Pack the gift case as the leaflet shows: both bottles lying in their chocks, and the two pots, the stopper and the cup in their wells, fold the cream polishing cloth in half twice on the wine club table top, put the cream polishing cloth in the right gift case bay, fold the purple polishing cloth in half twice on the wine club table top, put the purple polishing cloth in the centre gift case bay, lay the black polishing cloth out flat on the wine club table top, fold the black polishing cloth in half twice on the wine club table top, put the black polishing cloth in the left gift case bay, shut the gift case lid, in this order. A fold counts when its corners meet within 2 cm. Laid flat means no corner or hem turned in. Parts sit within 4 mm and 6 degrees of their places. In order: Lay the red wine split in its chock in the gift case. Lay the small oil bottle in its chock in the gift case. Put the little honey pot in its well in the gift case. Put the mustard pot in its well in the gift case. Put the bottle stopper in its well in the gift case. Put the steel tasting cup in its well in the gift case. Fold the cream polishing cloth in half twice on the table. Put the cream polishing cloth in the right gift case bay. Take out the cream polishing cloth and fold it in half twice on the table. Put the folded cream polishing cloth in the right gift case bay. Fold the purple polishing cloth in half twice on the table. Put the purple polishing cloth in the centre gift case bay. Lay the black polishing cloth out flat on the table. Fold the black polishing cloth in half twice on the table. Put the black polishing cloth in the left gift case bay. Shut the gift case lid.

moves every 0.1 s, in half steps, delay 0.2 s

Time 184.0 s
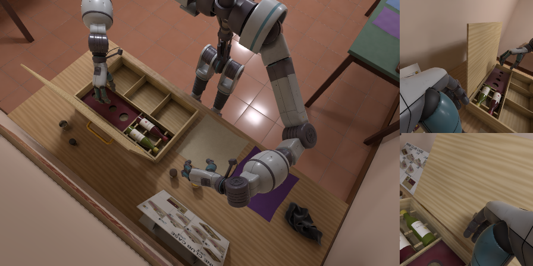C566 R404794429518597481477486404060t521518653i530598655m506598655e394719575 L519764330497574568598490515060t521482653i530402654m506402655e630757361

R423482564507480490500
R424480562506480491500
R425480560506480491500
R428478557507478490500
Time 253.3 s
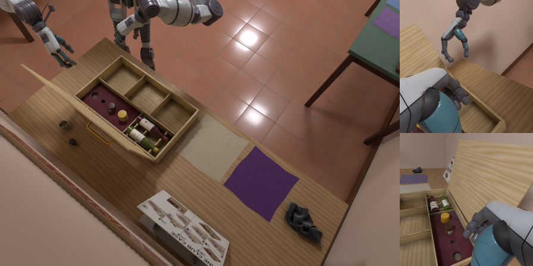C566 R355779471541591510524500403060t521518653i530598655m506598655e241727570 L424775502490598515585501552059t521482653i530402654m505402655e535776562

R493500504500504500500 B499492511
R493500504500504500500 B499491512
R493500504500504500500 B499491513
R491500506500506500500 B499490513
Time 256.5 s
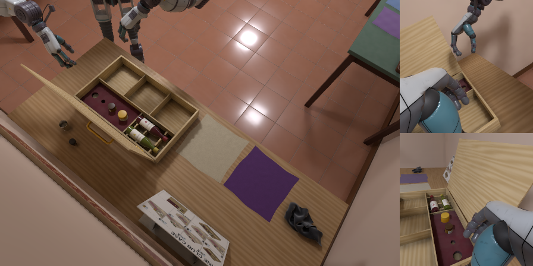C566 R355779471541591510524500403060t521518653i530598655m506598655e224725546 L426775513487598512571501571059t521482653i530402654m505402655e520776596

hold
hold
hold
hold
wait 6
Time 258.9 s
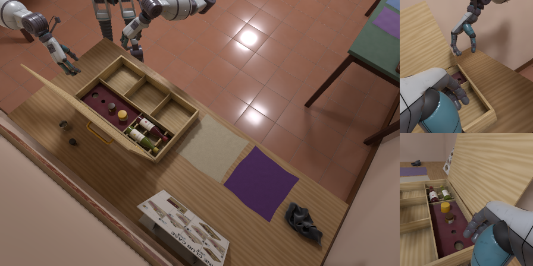C566 R355796472541591512524503403060t521518653i530598655m506598655e225752546 L426792513487598514571499571059t521482653i530402654m505402655e526784595

R502506498498500500500e506566498 L500508498e516516484
R502496498e506538500 L500498498498500500500e510504490
R500494498498500500500e502512500 Le504496498
hold
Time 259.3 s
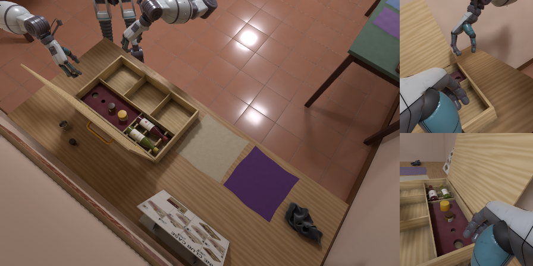C566 R355799471541591511523501403060t521518653i530598655m506598655e225767546 L426795513487598513571500571059t521482653i530402654m505402655e529790591

R500506502 L500504502
hold
R486504496502502498500
R466506491504504498500t500501500i500499500m500499500
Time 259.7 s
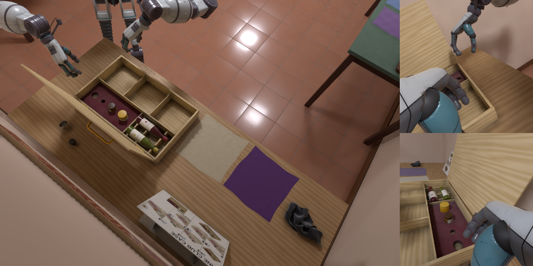C566 R355799471541591510523500403060t521518653i530598655m506598655e226768546 L426795513487598512571500571059t521482653i530402654m505402655e530789591

R444506485504504498500
R430508481506506498500
R424512477506508498500
R424514473508508496500t500501500i500499500m500499500
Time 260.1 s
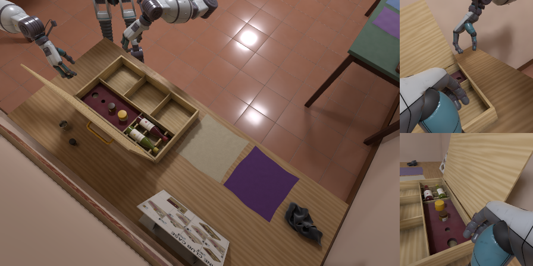C566 R347800469542590511521502402059t521519653i530597655m506598655e222764550 L426795513487598512571500571059t521482653i530402654m505402655e530789591

R424514471508508496500
R421512469508508498500
R425514465506508498500
R431512461504506498500
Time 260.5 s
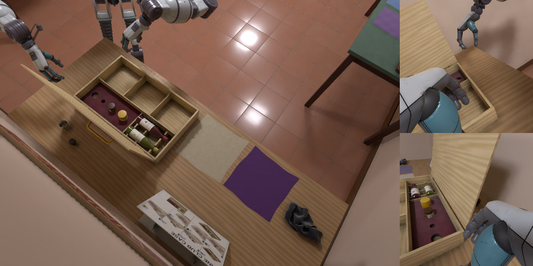C566 R332802464545588514516507401057t521519653i530597655m506597655e216753558 L426795513487598512571500571059t521482653i530402654m505402655e530789591

R441514451
R449516439
R455520433
R457522433
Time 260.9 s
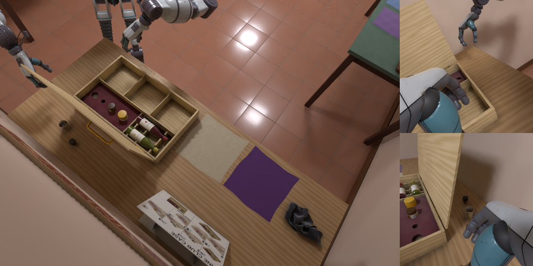C566 R318804455547587514513509401057t521519653i530597655m506597655e214748561 L426795513487598512571500571059t521482653i530402654m505402655e530789591

R459522433
R459518433
R463518433500502502500e521532468
R471516430
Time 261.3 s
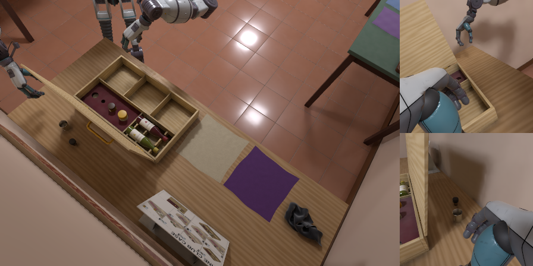C566 R309809441547587515513510401057t521519653i530597655m506597655e217755556 L426795513487598512571500571059t521482653i530402654m505402655e530789591

R495518428
R519518428
R535520427
R537518427
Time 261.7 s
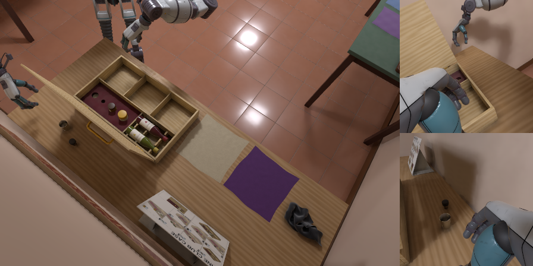C566 R305812427547587515513510401057t521519653i530597655m506597655e223763548 L426795513487598512571500571059t521482653i530402654m505402655e530789591

R529514442
R521508460
R512504478
hold
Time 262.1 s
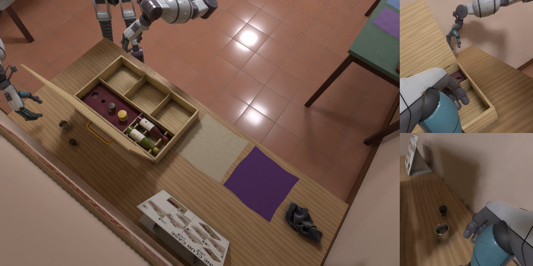C566 R312816413546587515513511401057t521519653i530597655m506597655e234773536 L426795512487598512571500571059t521482653i530402654m505402655e530789591

hold
R500500500
hold
hold
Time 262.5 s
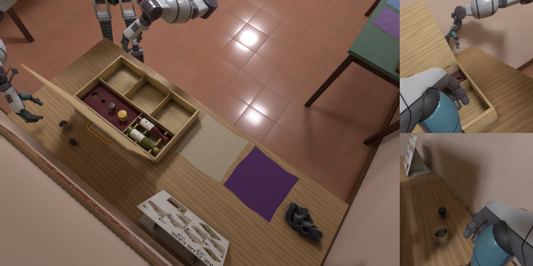C566 R313816411546588515512510401057t521519653i530597655m506597655e236774534 L426795513487598512571500571059t521482653i530402654m505402655e530789591

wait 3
R502502498
R504502496
R508502494
R508500492
R508500492
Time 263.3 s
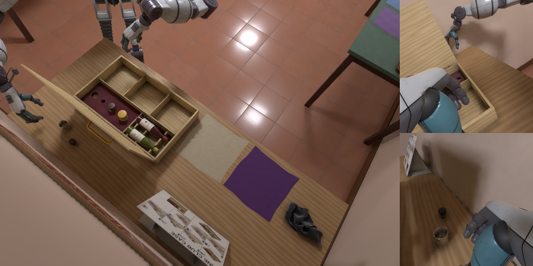C566 R313816411546588514512510401057t521519653i530597655m506597655e237775533 L426795513487598512571500571059t521482653i530402654m505402655e530789591

R508500490
R510500492
R510502492
R510502492498500500500
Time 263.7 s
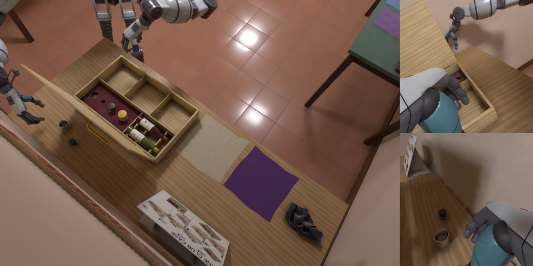C566 R315816409546588515512510401057t521519653i530597655m506597655e239775531 L426795513487598512571500571059t521482653i530402654m505402655e530789591

R510502492
R508502492
R508502492
R508502492
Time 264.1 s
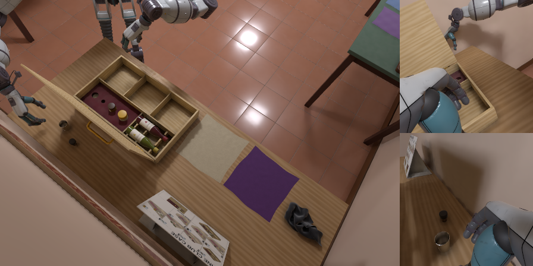C566 R317816407546588514512509401057t521519653i530597655m506597655e240776530 L426795513487598512571500571059t521482653i530402654m505402655e530789591

R510500492
R510500492
R510500492
R508502492e506498494
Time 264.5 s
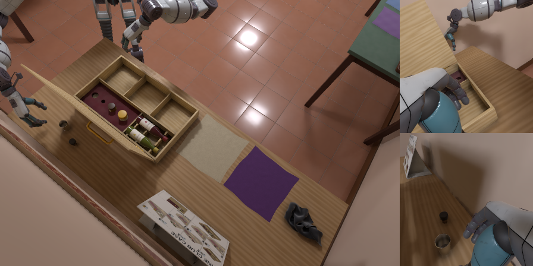C566 R319817406546588514512509401057t521519653i530597655m506597655e242777528 L426795513487598512571500571059t521482653i530402654m505402655e530789591

R508502492500500498500e506498494
R508502492e506500494
R510504492
R510502492
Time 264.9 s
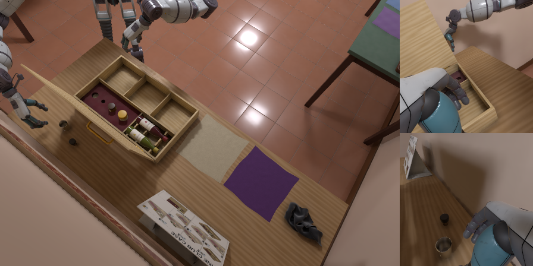C566 R321817404547587514512509401057t521519653i530597655m506597655e244777527 L426795513487598512571500571059t521482653i530402654m505402655e530789591

R510500492
R508502492498502500500
R508500492
R508500492
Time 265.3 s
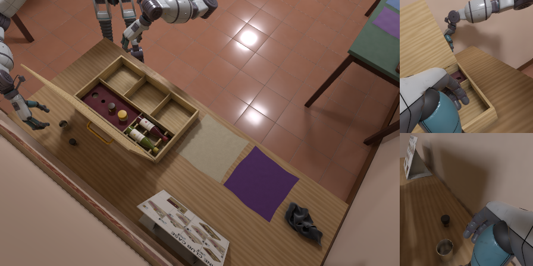C566 R323817402547587514512509401057t521519653i530597655m506597655e245778525 L426795513487598512571500571059t521482653i530402654m505402655e530789591

R510500490
R510502490
R510502492
R508502492
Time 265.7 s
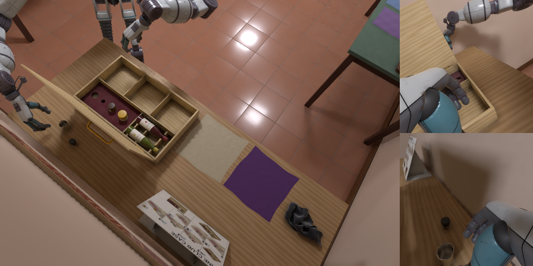C566 R324817400547587513511508401057t521519653i530597655m506597655e247778523 L426795513487598512571500571059t521482653i530402654m505402655e530789591

R508502492
R508502492
R508502492
R508502492
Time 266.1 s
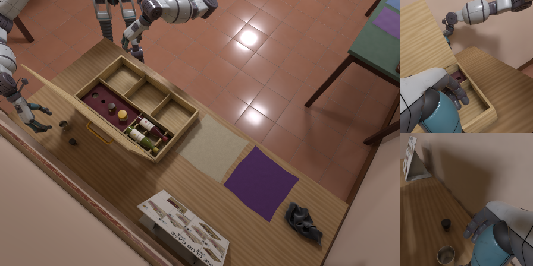C566 R326818399547587513512509401057t521519653i530597655m506597655e249779522 L426795513487598512571500571059t521482653i530402654m505402655e530789591

R510500492
R510500492
R508500492
R508502492
